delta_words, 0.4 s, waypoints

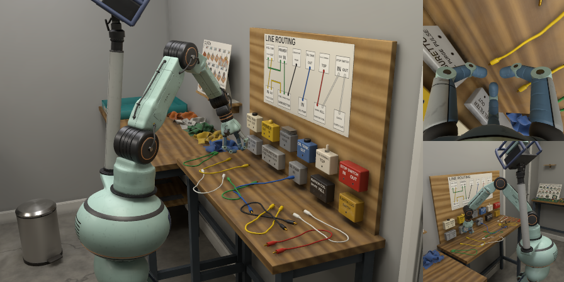R 110 634 1895, 35 93 -9, -69 32 65, 26, tips 0 -21 133, 18 10 132, -18 11 132. Base. Camera 714, -1 29 96, 100 2 0

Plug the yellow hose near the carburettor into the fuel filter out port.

R left 30 up 11 away 17 tipnear 5 ccw 28 tipright 14 close 1t500501501i500500500m500500500 B500500500
